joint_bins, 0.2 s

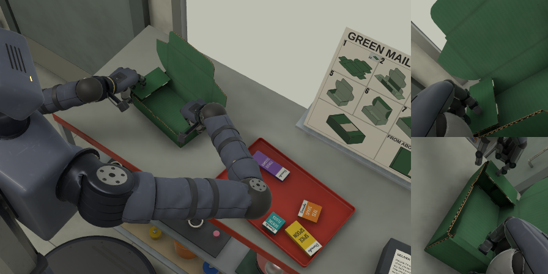R joints 62 44 -86 98 75 -38 -28, 523 -103 33, 18 -1 -98, 26 97 3, 6, tips 13 27 124, 17 51 122, 6 45 58, -10 43 56, -22 42 51. L joints 16 26 -44 121 -10 -76 50, 501 104 72, 30 -1 -95, -95 3 -30, 26, tips 15 -17 125, 15 -74 125, 6 -44 74, -10 -40 66, -21 -39 60. Torso joints 734. Base. Camera -230 -676 1370, 46 32 -83, 58 -81 1

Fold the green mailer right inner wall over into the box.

131 130 130 133 128 125 131 0 129 128 128 128 128 128 128 128 128 128 128 128 128 128 128 128 128 128 129 128 127 128 68 128 128 128 128 128 128 128 128 128 128 128 128 128 128 128 128 128 128 128
